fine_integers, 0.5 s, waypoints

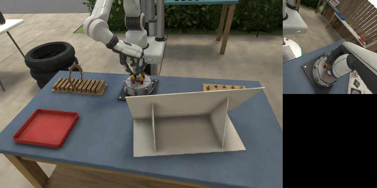R 507 85 105, 1 4 -100, -44 90 3, 11, tips 22 49 176, 34 82 178, 9 80 177, -15 61 80, -31 60 72. Base. Camera 1304 316 636, -75 -19 -64, -19 98 -7
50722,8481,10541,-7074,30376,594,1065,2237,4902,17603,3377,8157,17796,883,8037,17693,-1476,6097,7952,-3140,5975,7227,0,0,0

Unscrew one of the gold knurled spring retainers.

50647,8413,10561,-7060,30415,541,1797,2225,4541,17657,3400,8537,17832,879,8348,17708,-1511,6146,7915,-3076,5966,7226,1,1,2
